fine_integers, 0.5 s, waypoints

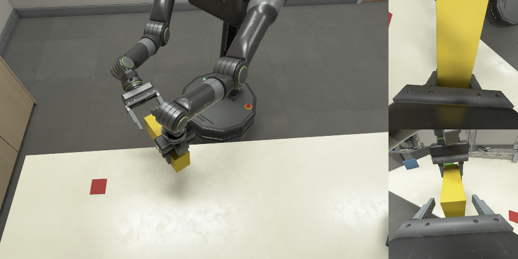R 674 187 925, 24 90 -37, 97 -26 0, 92. L 710 324 898, 0 0 -100, -97 26 0, 54. Camera 978 628 1666, -41 -35 -84, -65 76 0
67383,18715,92479,-17134,-13070,-11543,9200,71020,32443,89786,-19123,24912,73,5370

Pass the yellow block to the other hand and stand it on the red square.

67321,18767,92500,-17132,-13074,-11543,5200,71034,32483,89842,-19140,24928,39,4401
